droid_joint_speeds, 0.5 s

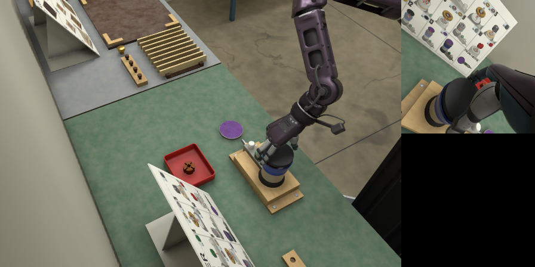R joints 113 46 -146 128 32 -56 113, 447 -189 148, -1 -1 -100, 99 -11 -1, 81, tips 13 -11 103, 20 88 105, 5 90 105, -8 34 55, -18 33 49. Torso joints 805. Base. Camera 871 156 861, -31 -55 -78, -87 49 0

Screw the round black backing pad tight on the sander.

[0.03, 0.29, 0.01, -0.30, 0.67, 1.01, -1.97, 0.00, 0.000, 0.000, 0.000, 0.000, 0.000, 0.000, 0.000, 0.000, 0.000, 0.000, 0.000, 0.000, 0.000, 0.000, 0.000, 0.000, 0.000, 0.000, 0.000]
